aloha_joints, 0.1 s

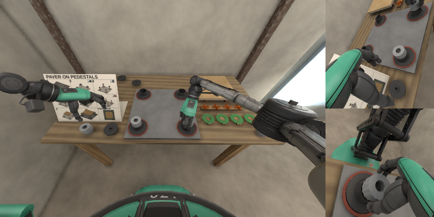R joints 69 25 -79 57 101 -100 -126, 466 -150 73, 0 0 -100, -92 39 0, 70, tips 15 4 125, 24 89 126, 6 89 126, -10 40 66, -21 39 59. L joints 94 94 -95 123 100 -50 -21, 401 298 232, 0 0 -100, -71 70 0, 84, tips 15 2 124, 23 -96 126, 6 -96 125, -10 -40 66, -21 -39 59. Torso joints 310. Base. Head 0 45. Camera 108 0 586, 66 0 -75, 0 -100 0
[1.641, 1.645, -1.666, 2.147, 1.739, -0.879, -0.359, 0.87, 0.015, 0.002, 0.124, 0.023, -0.096, 0.126, 0.006, -0.096, 0.125, -0.010, -0.040, 0.066, -0.021, -0.039, 0.059, 1.206, 0.441, -1.383, 0.997, 1.764, -1.748, -2.196, 0.73, 0.015, 0.004, 0.125, 0.024, 0.089, 0.126, 0.006, 0.089, 0.126, -0.010, 0.040, 0.066, -0.021, 0.039, 0.059, 0.310, 0.000, 0.000, 0.000, -0.001, 0.785]

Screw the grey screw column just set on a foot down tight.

[1.641, 1.645, -1.666, 2.147, 1.739, -0.879, -0.359, 0.87, 0.015, 0.003, 0.124, 0.023, -0.096, 0.126, 0.006, -0.097, 0.125, -0.010, -0.040, 0.066, -0.021, -0.039, 0.059, 1.205, 0.442, -1.383, 0.997, 1.765, -1.748, -2.196, 0.65, 0.015, 0.008, 0.125, 0.024, 0.086, 0.126, 0.007, 0.084, 0.126, -0.010, 0.040, 0.065, -0.021, 0.039, 0.059, 0.310, 0.000, 0.000, 0.000, -0.001, 0.785]
